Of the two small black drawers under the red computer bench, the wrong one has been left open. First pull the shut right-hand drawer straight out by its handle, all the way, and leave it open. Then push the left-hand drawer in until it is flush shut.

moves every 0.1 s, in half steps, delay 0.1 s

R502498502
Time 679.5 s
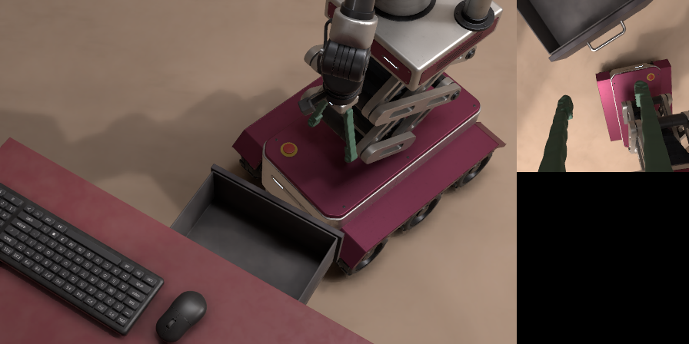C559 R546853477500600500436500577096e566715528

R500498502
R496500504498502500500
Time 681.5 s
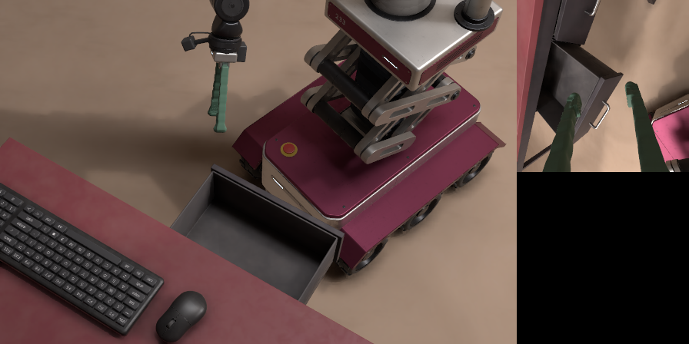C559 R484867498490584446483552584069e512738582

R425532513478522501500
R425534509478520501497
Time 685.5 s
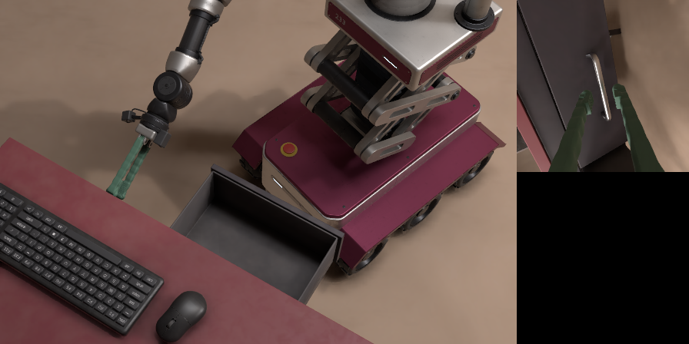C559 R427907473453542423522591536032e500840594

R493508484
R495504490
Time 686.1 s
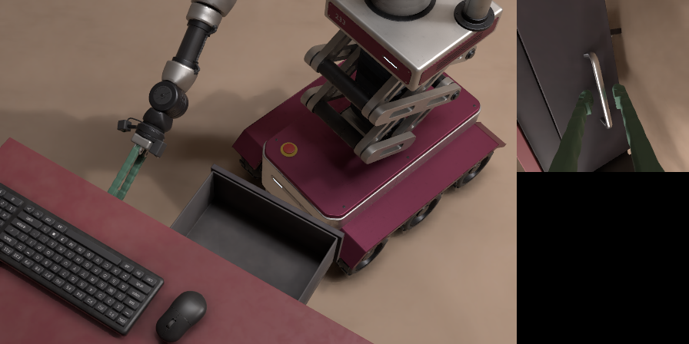C559 R426909470453542423522591536032e500842590

hold
R502498500500500500492
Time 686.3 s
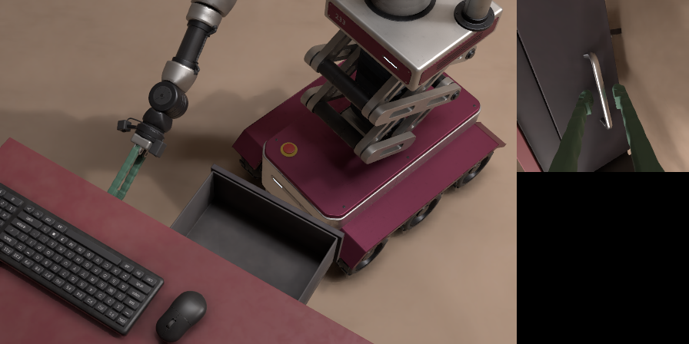C559 R426909469453542423522591536032e500842590

R502500498
R500502496
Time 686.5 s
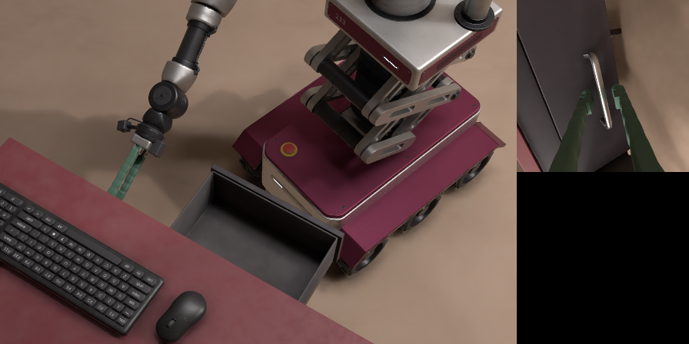C559 R425909469453542423522591536025e500842589

hold
hold
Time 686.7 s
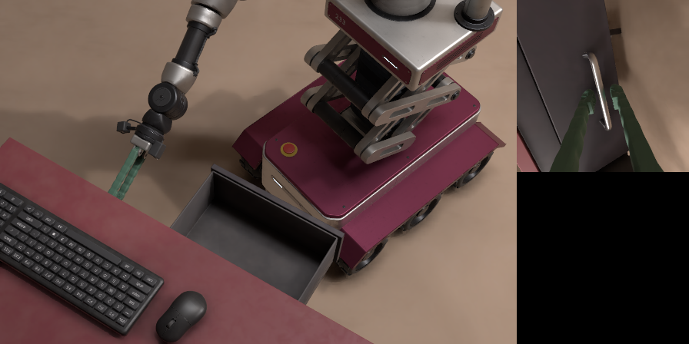C559 R425909469453542423522591536024e500842589

hold
R502496502500500500476
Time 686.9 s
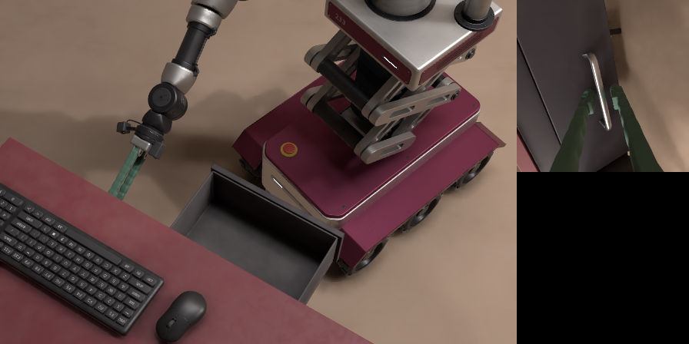C559 R425909469453542423522591536024e500842588

hold
hold
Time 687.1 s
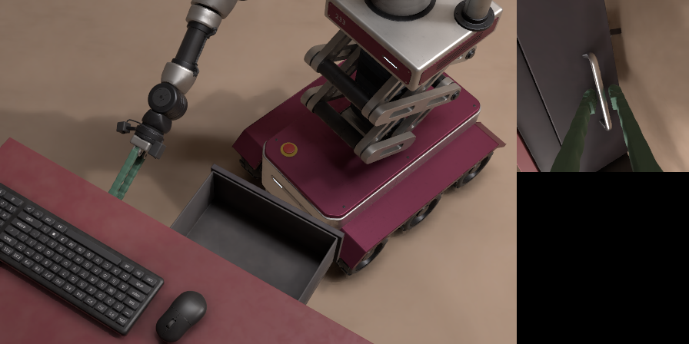C559 R425909469453542423522591536009e500842588

hold
hold
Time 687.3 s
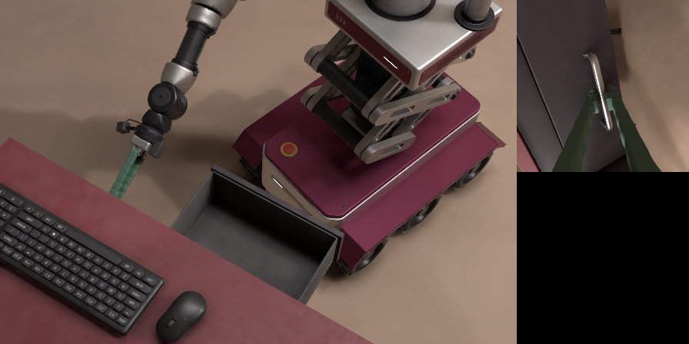C559 R425909469453542423522591536005e500842589

hold
R504500502
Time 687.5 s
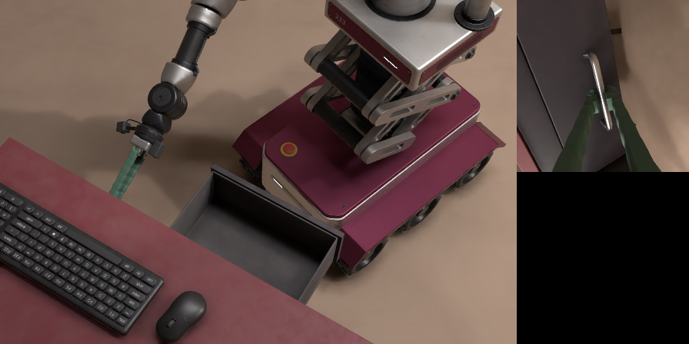C559 R425909469453542423522591536005e500842589

R506500504
R508500506
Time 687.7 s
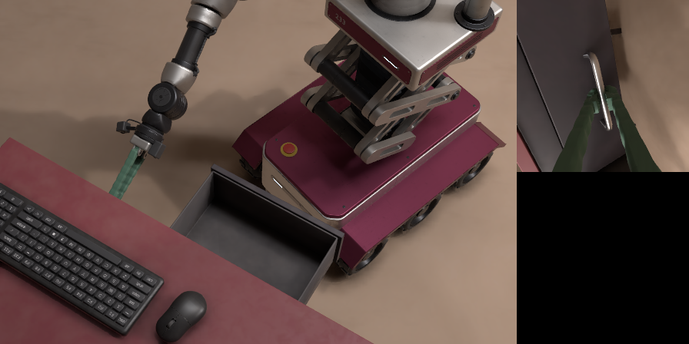C559 R425909469453542423522591536005e500842589

R509500511
R513500515
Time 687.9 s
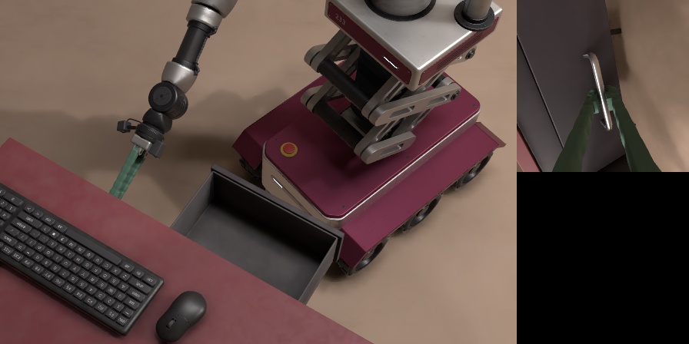C559 R426909470453542423522591536005e500842589

R515500519
R519500523
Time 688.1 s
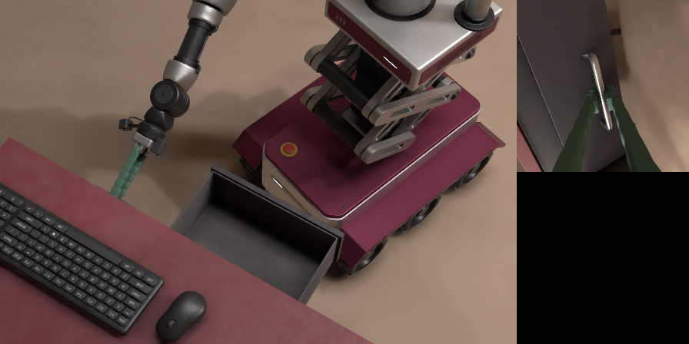C559 R427909471453542423522591536005e500842591

R520500527
R522500529
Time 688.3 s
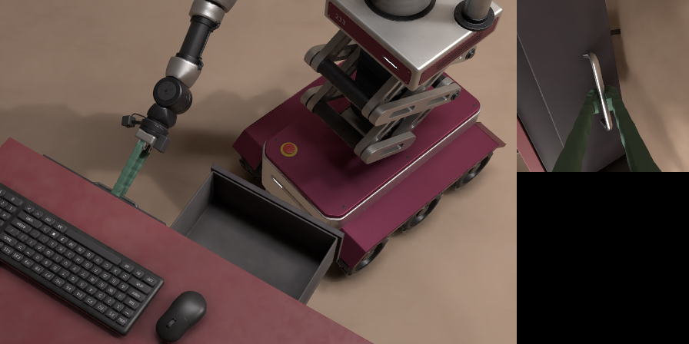C559 R428909474453542423522591536005e501843594

R524500532
R526500534
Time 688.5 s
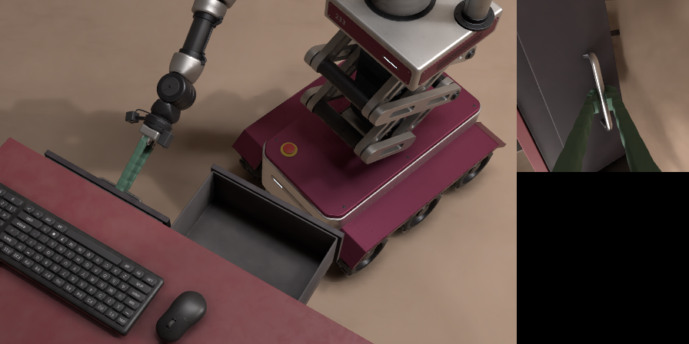C559 R430909477452542423522591536005e502843597

R526500536
R526500534
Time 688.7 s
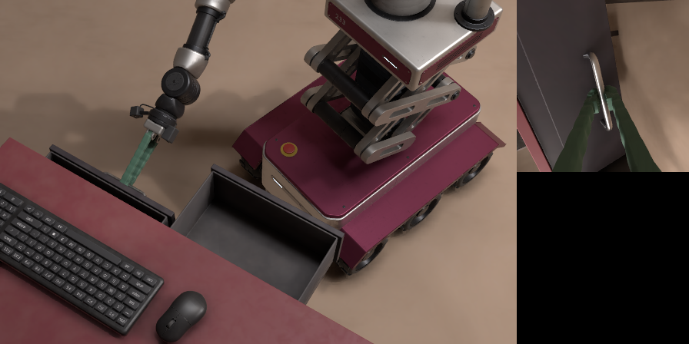C559 R432909481452542423522591536005e503843602

R526500534
R526500536
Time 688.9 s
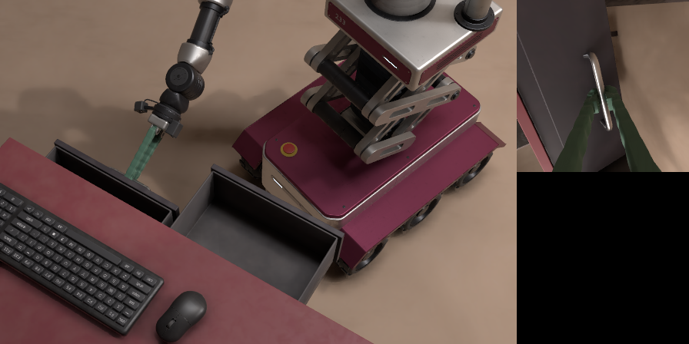C559 R434909484452542423522591536005e504843606

R526500536
R526500534
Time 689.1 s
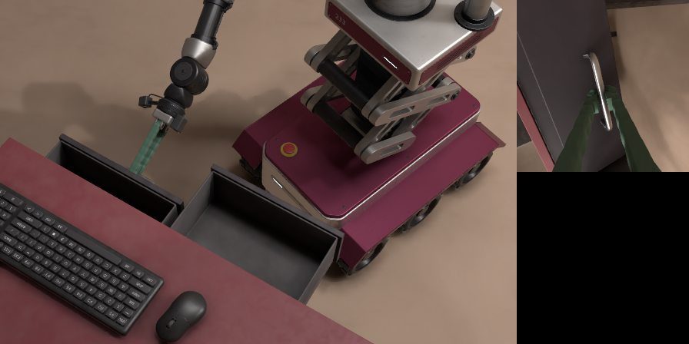C559 R437909489452542423522591536005e507843612

R526500534
R526500534
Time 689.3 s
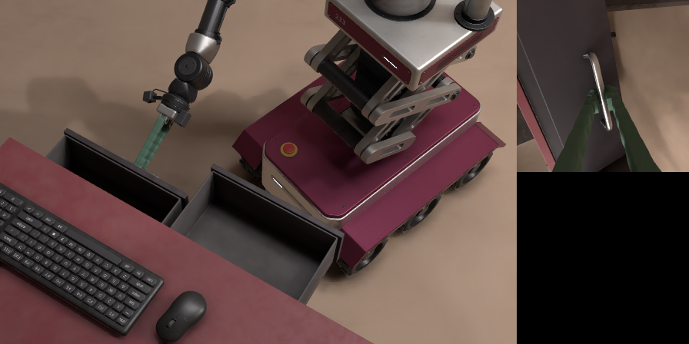C559 R439909492452542423522591536005e508843614

R526500534
R526500534
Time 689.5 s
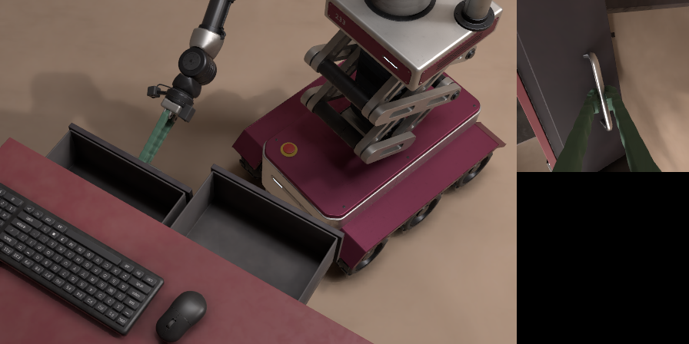C559 R441909495452542423522591536005e509843618

R524500532
R522500527
